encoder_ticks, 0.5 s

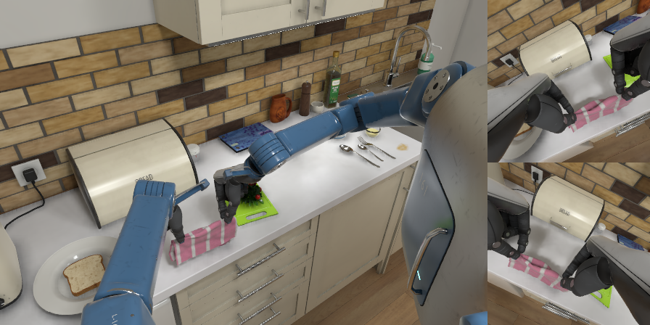R joints 23 59 -43 133 24 -94 105, 580 -311 1031, 10 22 -97, 71 -70 -9, 0, tips 21 52 178, 24 71 178, 9 64 89, -14 61 79, -31 60 72. L joints 76 13 -95 87 66 -48 40, 691 -205 1030, -20 -9 -97, -71 70 8, 0, tips 23 -57 176, 23 -78 177, 9 -64 89, -14 -61 79, -31 -59 72. Torso joints 568. Camera 370 439 1765, 16 -80 -58, -98 -19 -2
2308,2716,1561,3564,2321,982,3237,0,21,52,178,24,71,178,9,64,89,-14,61,79,-31,60,72,2911,2196,971,3036,2801,1496,2500,0,23,-57,176,23,-78,177,9,-64,89,-14,-61,79,-31,-59,72,568

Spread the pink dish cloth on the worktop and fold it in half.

2283,2675,1541,3614,2313,924,3276,0,24,82,167,29,44,166,9,64,89,-15,61,79,-31,59,72,2914,2257,949,3138,2794,1457,2545,0,24,-79,167,27,-56,168,9,-64,89,-14,-62,79,-31,-59,72,567
